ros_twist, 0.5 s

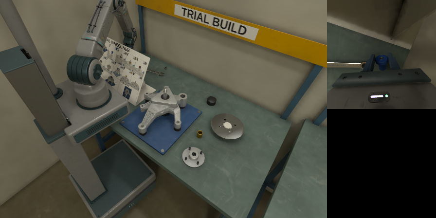R 472 345 48, -20 3 -98, -51 85 13, 39. Base. Camera -164 -734 882, 46 50 -73, 74 -67 1

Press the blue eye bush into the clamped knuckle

twist: {linear: {x: 0.019, y: -0.107, z: 0.121}, angular: {x: -0.20, y: 0.25, z: 0.05}}
gripper: {position: 0.000}
cmd_vel: {linear: {x: 0.000, y: 0.000}, angular: {z: 0.000}}
